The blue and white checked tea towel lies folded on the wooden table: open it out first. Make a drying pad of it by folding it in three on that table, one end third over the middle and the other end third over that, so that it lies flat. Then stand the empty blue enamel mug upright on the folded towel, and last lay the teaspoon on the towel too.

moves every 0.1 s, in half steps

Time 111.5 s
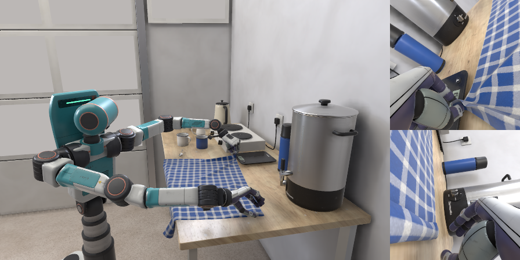C516 R555637458574565484549463579033t515523622i521571623m504571623r488572619l472573608e430613454 L559640600525597500431518570000t518451621i516439622m507466572r492472564l483469557e453596635

R481476512e475508448
R485486511
hold
R498498501500500500500
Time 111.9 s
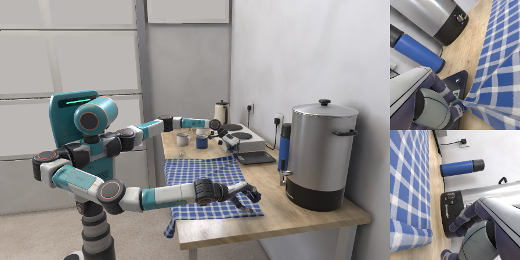C516 R553634460574565484549463578033t515524622i521571623m504571623r488572619l472573608e426615447 L559640600525597500431518570000t518451620i516439622m507466572r492472564l483469557e453596635

hold
R500500500
hold
hold
